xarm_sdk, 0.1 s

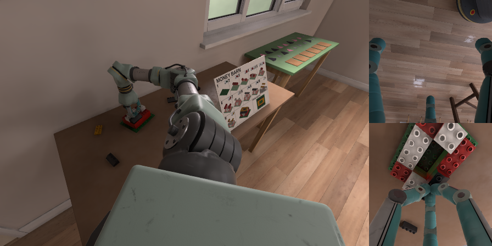R 426 -589 845, 0 1 -100, -97 22 0, 0, tips 0 -9 147, 7 4 146, -7 3 146. L 51 607 1086, 0 0 -100, 0 -100 0, 142, tips 0 82 147, 71 -41 147, -71 -41 147. Base. Head -78 47. Camera 41 -78 1403, 14 -66 -73, -98 -21 0
right.set_servo_cartesian([425.9, -588.7, 844.6, 179.8, 0.2, -102.9])
right.set_gripper_position(0)
right.move_thumb(0.0, -8.6, 146.7)
right.move_index(6.8, 3.6, 146.2)
right.move_middle(-6.9, 3.4, 145.8)
left.set_servo_cartesian([50.8, 606.8, 1085.5, 180.0, 0.1, -0.1])
left.set_gripper_position(850)
left.move_thumb(0.0, 82.0, 146.6)
left.move_index(71.1, -41.0, 146.5)
left.move_middle(-71.1, -41.0, 146.5)
base.move(0.0, 0.0, 0.0)
head.move(-77.8, 47.2)

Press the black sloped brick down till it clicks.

right.set_servo_cartesian([423.2, -586.7, 824.2, 180.0, -0.3, -102.9])
right.set_gripper_position(1)
right.move_thumb(0.0, -6.7, 145.9)
right.move_index(5.3, 3.3, 145.6)
right.move_middle(-4.9, 2.4, 144.8)
left.set_servo_cartesian([50.4, 608.1, 1084.9, 180.0, 0.1, -0.1])
base.move(0.1, 0.0, 0.0)
